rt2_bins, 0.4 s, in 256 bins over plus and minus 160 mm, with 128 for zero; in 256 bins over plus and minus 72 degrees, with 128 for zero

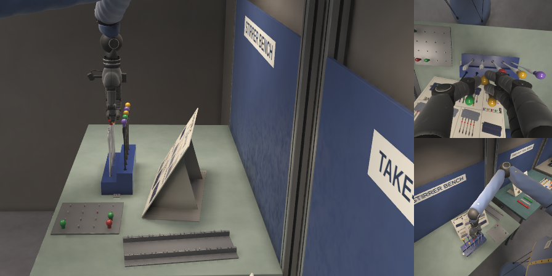R 658 22 269, 0 0 -100, 29 96 0, 5, tips 0 -15 176, 15 12 178, -15 13 178. Base. Camera 268 -1819 866, 36 87 -34, 93 -37 3

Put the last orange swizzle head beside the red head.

0 113 126 124 128 128 128 255 128 128 128 128 128 128 128 128 128 128 128 128
